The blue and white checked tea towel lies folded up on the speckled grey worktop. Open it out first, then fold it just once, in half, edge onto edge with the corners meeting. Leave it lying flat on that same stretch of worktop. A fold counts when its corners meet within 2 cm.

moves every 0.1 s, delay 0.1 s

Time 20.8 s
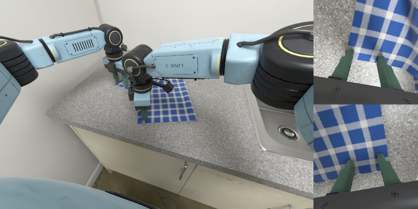C546 R490597331500600500505500400044e552525293 L460598376500600499587499451044e410540320

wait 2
R500501500
R500502500
R500502500
R500502500
R500502500
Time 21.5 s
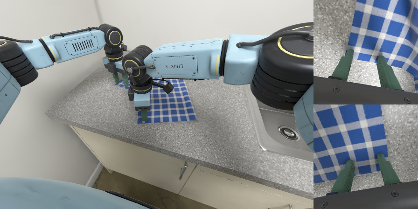C546 R490598331500600500505500400044e552526293 L460598376500600499587499451044e410540320

R500500500
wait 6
L500501500
L500502500
L500502500
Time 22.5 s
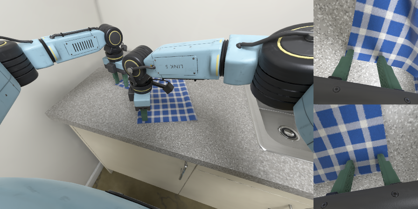C546 R490598331500600500505500400044e552526293 L460598376500600499587499451044e410540320

L500502500
L500502500
L500503500
hold
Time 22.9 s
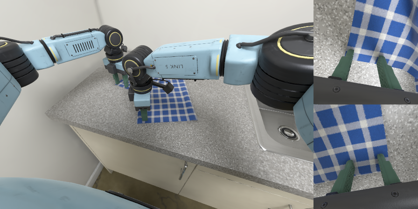C546 R490598331500600500505500400044e552526293 L460599376500600499587499451044e410541320

L500500500
hold
hold
R500500500
hold
hold
L500501500
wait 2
R500500501500500500490 L501501499500500500485
R500500502500500500490 L503501498500500500470
R500500502500500500490 L504501498
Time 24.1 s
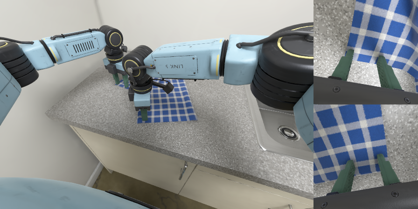C546 R490598331500600500505500400035e552526293 L460599376500600500587500451044e410541320

R500500502500500500466 L504501498500500500490
R500500502 L504501498500500500492
R500501502 L504501498500500500490
L502501499500500500495
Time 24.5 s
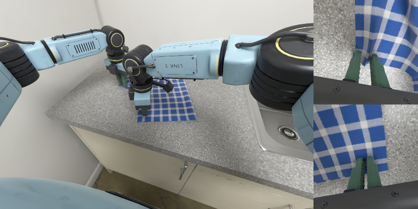C546 R490598332500600500505500400000e551526293 L462599375500600500587500451011e410541320

L501501500499500500495
L500501500499500500495
hold
hold
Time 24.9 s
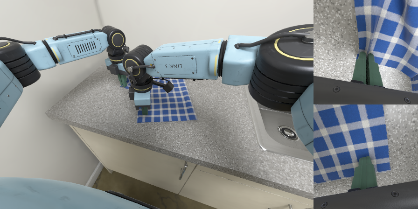C546 R490598332500600500505500400000e551526293 L462599375500600499587500452003e411541320

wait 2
R500498500500500500511
R500497500500500500529
R500497499
R500498498500500500526
R500499497
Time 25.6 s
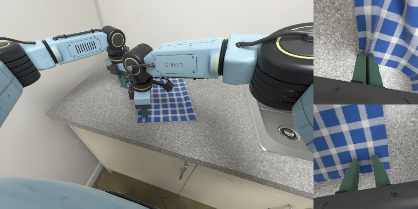C546 R490597332500600500505500400029e552526293 L462599375500600499587500452003e411541320

R500500497
R500501499
R500502500
R500503500
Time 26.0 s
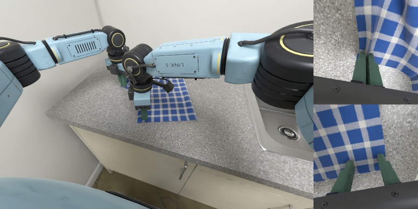C546 R490597331500600501505501400043e552525293 L462599375500600499587500452003e411541320

R500503500
hold
R499501500
hold
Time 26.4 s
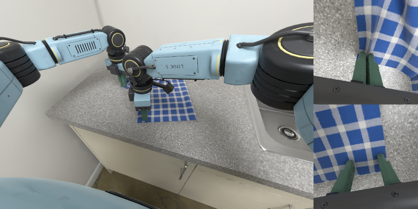C546 R490598331500600500505500400043e552526293 L462599375500600499587500452003e411541320

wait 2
R500500501500500500490
R500500502500500500490
R500501502500500500490
R500501502500500500490
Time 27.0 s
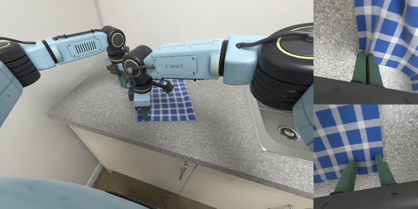C546 R490598331500600500505500400033e552526293 L462599375500600499587500452003e411541320

R500500502500500500490
R500500502500500500490
R500501502500500500490
R500501501500500500493
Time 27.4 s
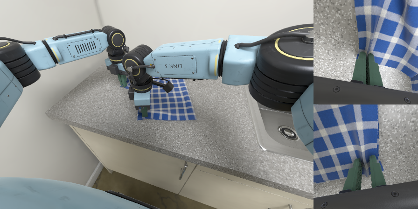C546 R490598332500600500505500400014e551526293 L462599375500600499587500452003e411541320

R500500500500500500494
R500500500500500500495
hold
hold
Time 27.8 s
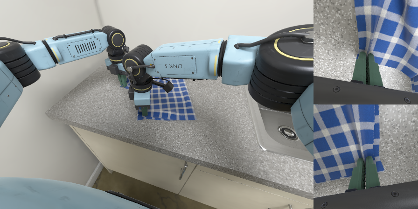C546 R490598332500600500505500400003e551526293 L462599375500600499587500452003e411541320

hold
hold
R502498501500499499500 L500499501501500499500
R504495503501499499500 L500495503502500499500
R506490505502498498500 L499490505503500499500
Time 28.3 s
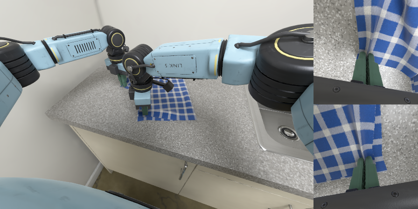C546 R491597332501600500506500400002e551526293 L462599375501600500587499452003e410541320

R509485506503497496500 L499485506504499498500
R513480508504495495500 L499480508506499497500
R516477510504494494500 L499476510507499497500
R519471512505493493500 L500470512508499497500
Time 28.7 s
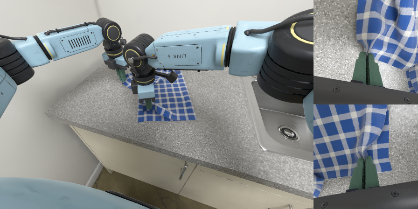C546 R495590335506600506512505401002e553521292 L462592378504600508588500452003e409539319

R522466515506492492500 L499466514510498496500
R524463516507491491500 L498462516511498496500
R526460517508491490500 L498460517511498495500
R526460517508491489500 L498459517512498495500e493485496
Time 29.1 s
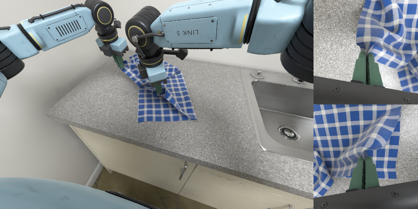C546 R505575342517597517525512404002e555512290 L461576385509597522589502455003e406534318

R526459518507490489500 L498459517512498495500
R525458518508490490500 L498458517512498495500
R526459518508490490500 L498460517512498496500
R526458518508490490500 L498458517512498495500
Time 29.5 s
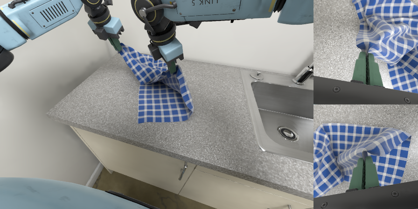C546 R516558350528591532541518411002e559502287 L460559392515590540591503458003e403530317

R526458518508491490500 L498458517512498495500
R526460518507491490500 L498459517512498495500
R527462519507490490500 L498461518512498495500
R529463520508490490500 L498462519512498495500e502489499
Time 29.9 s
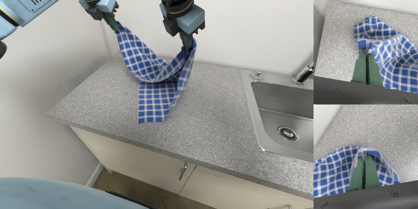C546 R526542356535583544555520419002e563494283 L460543399520582554592504461003e403526316

R530464521508490490500 L497464519512498495500e502489499
R531466521508490489500 L497466520512498496500
R532467523508490489500 L497467522512498495500
R533471523508490490500 L497471522512498495500
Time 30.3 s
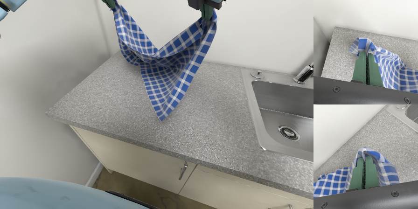C546 R541523367539569560571519432002e569488279 L458524409524568569593504464003e405521316

R535472524508490490500 L495471523513498495500
R535473524508490490500 L496472523513498495500
R536473525508490490500 L496473523513498495500
R536474525508490490500 L496474523512498495500
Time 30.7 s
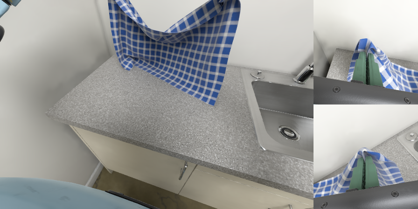C546 R556511377538556574583515446002e576487276 L457511419526552581594503467003e407519318

R535475525508490490500 L496474523512498495500
R533475523508491490500 L495474522512498495500
R531477521508492491500 L496477519511498496500
R527480518506492492500 L496480517510498496500
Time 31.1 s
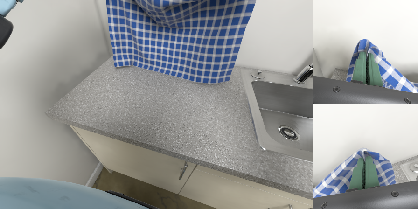C546 R571500388534541584591507459002e583488275 L455500428528535590595502470003e412518319

R523484516505493493500 L497482515508498496500
R518486513505495495500 L497486512506498497500
R514489510504496496500 L498488509505499498500
R509492506502497497500 L498492506504499499500
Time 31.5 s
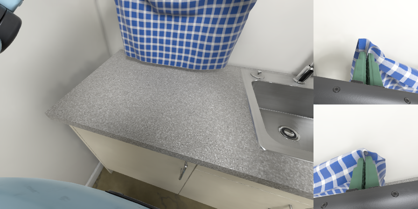C546 R581493395529532590595502468002e586491275 L454493434527524593596500472003e416517321

R506495503501498498500 L499495503503499499500
R503497502501499499500 L499498502
hold
R499500500
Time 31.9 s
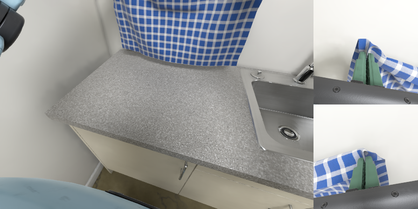C546 R583491396528529591596500471002e587492276 L453491436526520594596500473003e418516322

hold
hold
hold
hold
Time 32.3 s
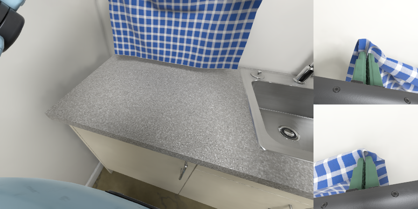C546 R583491396528529591596500471002e587492276 L453491436526520594596500473003e418517322

R500500500
hold
hold
hold
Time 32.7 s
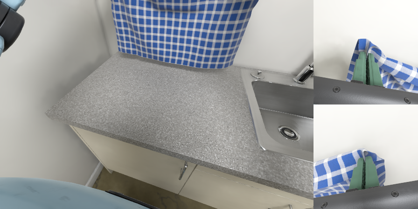C546 R583491396528529591596500471002e587492276 L453491436526520594596500473003e418517322

hold
hold
hold
hold
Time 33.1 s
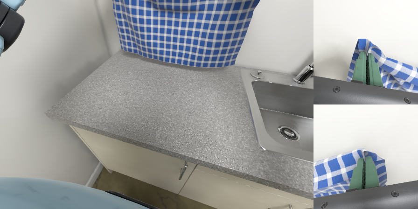C546 R583491396528529591596500471002e587492276 L453491436526520594596500473003e418517322

hold
hold
hold
hold
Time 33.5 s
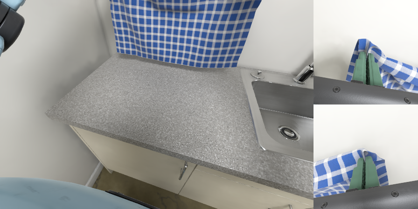C546 R583491396528529591596500471002e587492276 L453491436526520594596500473003e418517322

hold
hold
hold
hold
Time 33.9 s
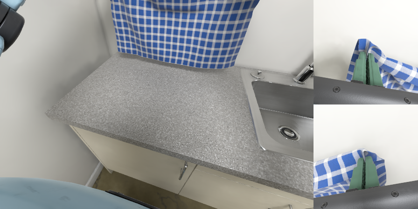C546 R583491396528529591596500471002e587492276 L453491436526520594596500473003e418517322

hold
hold
hold
hold
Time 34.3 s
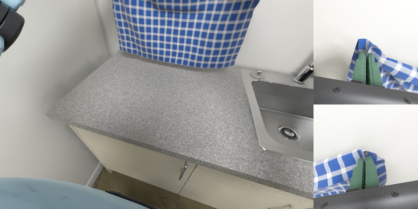C546 R583491396528529591596500471002e587492276 L453491436526520594596500473003e418517322

hold
hold
hold
hold
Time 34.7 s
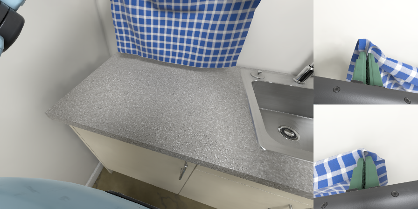C546 R583491396528529591596500471002e587492276 L453491436526520594596500473003e418517322

hold
hold
hold
hold
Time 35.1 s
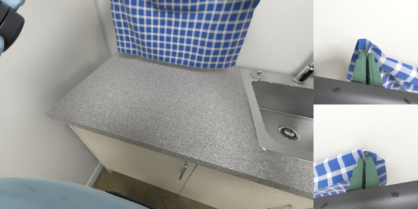C546 R583491396528529591596500471002e587492276 L453491436526520594596500473003e418517322

hold
hold
hold
hold
hold
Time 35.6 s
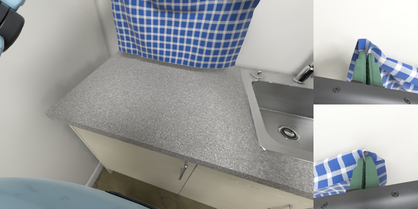C546 R583491396528529591596500471002e587492276 L453491436526520594596500473003e418517322

hold
hold
hold
hold
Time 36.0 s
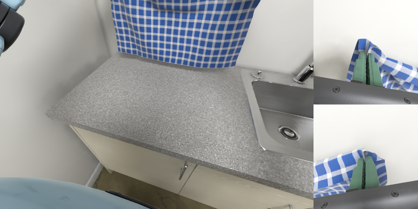C546 R583491396528529591596500471002e587492276 L453491436526520594596500473003e418517322

hold
R500503499 L500503499499501500500
R500506498499500500500 L499506498e494499499
R499510495497500501500 L498510495497501501500
R498515491495500502500 L497513492496501502500
R497519487494500502500 L496519488494501502500
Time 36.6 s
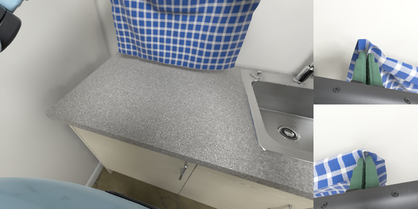C546 R583494395528531591596500471002e589492275 L453494435527523593596500472003e416517321

R496523484492500502500e509495491 L495523484492501502500
R494527479490500503500 L493527479489501503500
R492530475489500504500 L492530476488501504500
R492533471487500504500 L491533472487501504500
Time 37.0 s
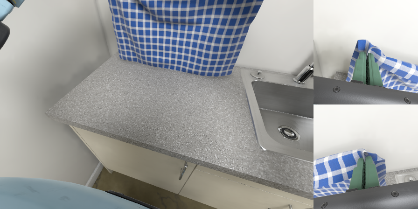C546 R581502389527540587596500471002e593490271 L451502429528532591596500471003e408520318

R491535468486500504500 L490535468485501505500
R489534466486500504500 L489535466484500505500
R489534464486500504500 L490534464484500505500
R489534464486500505500 L490534464485500504500e481503487
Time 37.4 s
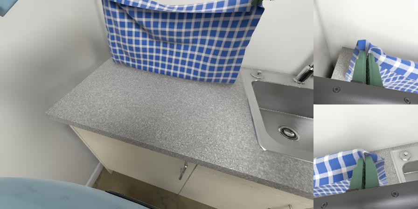C546 R577519374524560577596500471002e599490267 L446519414525554580596500470003e399524313

R489534464486500505500 L489533464485501504500e481503485
R489533464486500504500 L489533463486501504500e481504484
R489532464487500504500 L489533463486500504500
R488532463488500504500 L489532463487500504500
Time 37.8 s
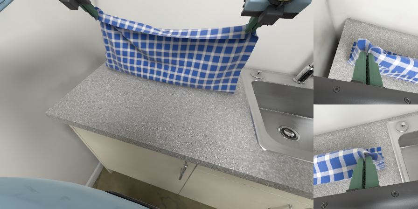C546 R572533358519575563596500471002e605490263 L442533398521572567595500470003e390526306

R489532463488500503500e507502494 L489532464487500504500
R488531464488500503500e506501495 L489531464487500504500
R488531464489500503500 L488531464488500503500
R489532463489500503500 L489531463489500503500
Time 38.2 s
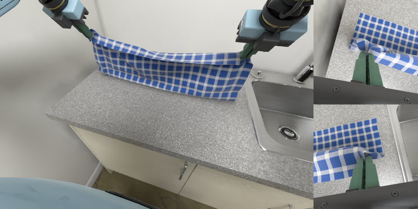C546 R567547342515586549596500471002e608491261 L437547382516584552596500471003e383528300

R489531462489500504500 L489531463488501504500
R489530463489500504500 L489531463488501504500
R488531463489500503500e504506500 L489531464488500503500
R488531464490500503500e503506501 L489531464488500503500
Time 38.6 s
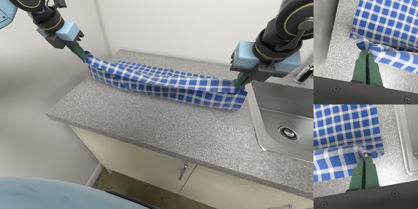C546 R562561326510593534596500471002e612495260 L432561366511592537595500470003e377531292

R488530464490500503500e504508502 L488530464489500504500
R490531464489500503500e503510504 L489531464489500504500
R490532465489500503500e503512506 L490531466489500503500
R489530468491500503500e502513507 L490530469490500503500
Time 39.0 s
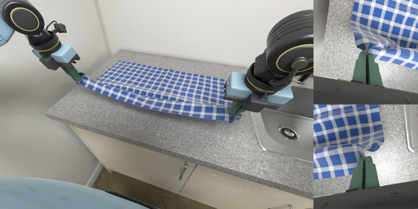C546 R558573312507597521596500470002e613498261 L427573352507597523595500470003e373533284

R490528471492500503500e501512507 L491529472491500503500
R492526475492500503500e501512507 L492526475492500502500
R494522479493500502500 L494522479493500502500
R495518484495499501500 L495518484494500502500
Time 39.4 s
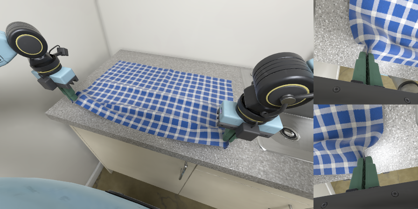C546 R553587297502600506595500470002e614504264 L423587337503600507595500470003e370534278

R496515488497499501500 L496515488496500501500
R498511492498500501500 L497510492497500501500
R499506495498500501500 L498506495
R499503498
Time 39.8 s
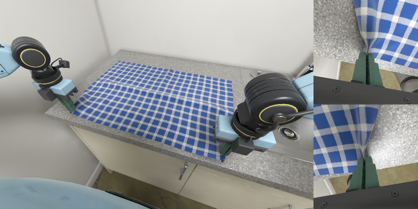C546 R551594291501600501596500471002e614507266 L421594332500600501595500470003e369534276

hold
L500500500
hold
hold
R500499500499500497500
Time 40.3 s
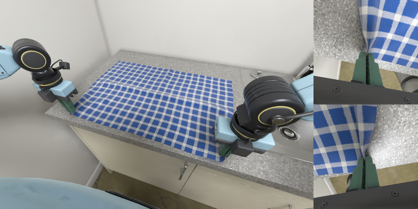C546 R551595291500600500596500471002e614508266 L421595331500600500595500470003e369534276

R501499500498500494500
R501498500497500490500
R502498500496500487500
R501497501496500484500
